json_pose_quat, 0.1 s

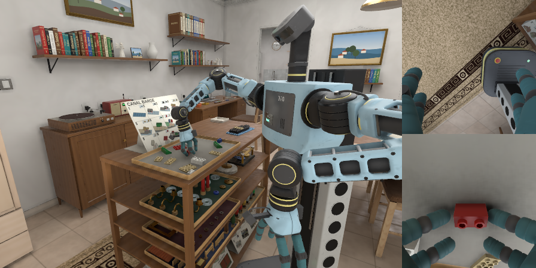R 375 -326 6, -24 10 -97, -38 -92 0, 37, tips 19 -27 111, 19 27 111, -19 24 110, -19 -24 110. L 283 343 -1, 0 0 -100, 0 -100 0, 112, tips 19 66 131, 19 -66 131, -19 -66 131, -19 66 131. Base. Camera 544 734 421, -19 -94 -27, -98 20 -2
{"right": {"position": [0.375, -0.326, 0.006], "rotation": [0.026, -0.972, 0.194, 0.128], "gripper": 0.037, "thumb": [0.019, -0.027, 0.111], "index": [0.019, 0.027, 0.111], "middle": [-0.019, 0.024, 0.110], "ring": [-0.019, -0.024, 0.110]}, "left": {"position": [0.283, 0.343, -0.001], "rotation": [0.001, -1.000, 0.000, 0.000], "gripper": 0.112, "thumb": [0.019, 0.066, 0.131], "index": [0.019, -0.066, 0.131], "middle": [-0.019, -0.066, 0.131], "ring": [-0.019, 0.066, 0.131]}, "base": [0.000, 0.000, 0.000]}

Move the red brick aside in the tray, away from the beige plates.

{"right": {"position": [0.375, -0.326, 0.007], "rotation": [0.026, -0.972, 0.194, 0.129], "gripper": 0.040, "index": [0.019, 0.031, 0.114], "middle": [-0.019, 0.027, 0.112], "ring": [-0.019, -0.026, 0.112]}, "left": {"position": [0.283, 0.342, -0.001]}}
